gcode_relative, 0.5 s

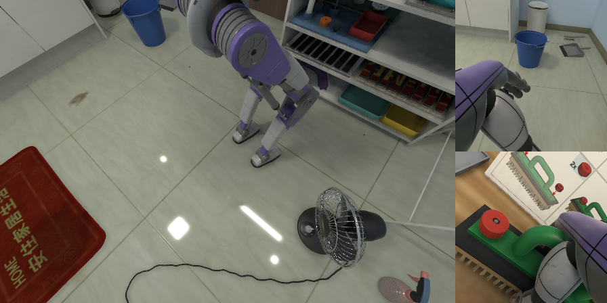R 715 -171 826, -2 -12 -99, 95 31 -6, 46, tips 17 10 124, 21 71 125, 4 71 124, -12 70 121. L 219 407 592, 50 34 -80, 61 -79 4, 96, tips 15 12 123, 21 -106 124, 4 -106 125, -13 -107 122. Base. Camera -374 -390 1013, 19 40 -90, 84 -53 -6

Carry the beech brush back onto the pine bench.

T1 G91 G1 X0.2 Y-0.1 Z-0.2 A0.0 B0.0 C0.0 S51.4
T1 M100 (thumb) -1.2 -43.2 9.5
T1 M100 (index) 0.6 25.4 7.4
T1 M100 (middle) -0.4 12.6 3.7
T1 M100 (ring) -0.4 9.3 2.2
